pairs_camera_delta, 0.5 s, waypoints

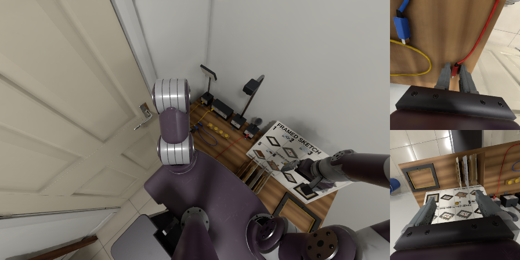R 404 190 569, 0 45 89, -74 -60 30, 94. L -102 -3 1020, -15 31 94, -70 64 -32, 24. Base. Camera 927, 0 -44 -90

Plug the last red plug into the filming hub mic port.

R: position x=+0 y=+0 z=+0 | L: position x=+1 y=+2 z=+0 rotation rx=+0.5 ry=+0.0 rz=+0.0 grip=-3 | base forward=+0 left=+0 turn_left=+0.0
